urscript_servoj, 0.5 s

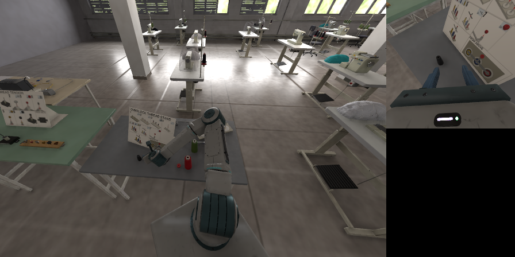R joints 37 79 60 127 20 -60 107, 586 149 134, 75 22 -63, 28 -96 0, 56. Torso joints 612. Base. Head -27 44. Camera -3 113 867, 64 -33 -70, -46 -89 0
servoj([0.6372, 1.3738, 1.0469, 2.2166, 0.3558, -1.0407, 1.8625])
rq_move(125)
set_torso([0.612])
set_base([0.000, 0.000, 0.0000])
set_head([-0.4732, 0.7700])

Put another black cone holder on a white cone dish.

servoj([0.4516, 1.4978, 1.0042, 1.9523, 0.3180, -0.9434, 1.8141])
set_base([0.000, 0.000, 0.0002])
set_head([-0.4718, 0.7703])
